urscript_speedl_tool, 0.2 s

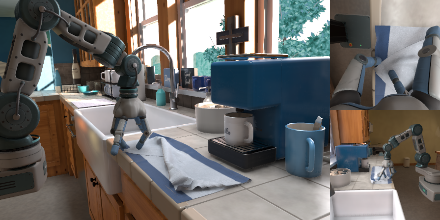R -127 263 883, -3 100 1, 96 3 -28, 34, tips 0 -27 158, 124 0 138, 0 27 158, -124 0 138. Camera 285, -1 17 99, 100 5 0

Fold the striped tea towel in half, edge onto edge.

speedl(in_tool([-0.002, 0.000, 0.008, 0.00, 0.00, 0.00]), a=5)
rq_move(200)
set_thumb([0.000, 0.000, 0.000])
set_index([0.000, 0.000, 0.000])
set_middle([0.000, 0.000, 0.000])
set_ring([0.000, 0.000, 0.000])
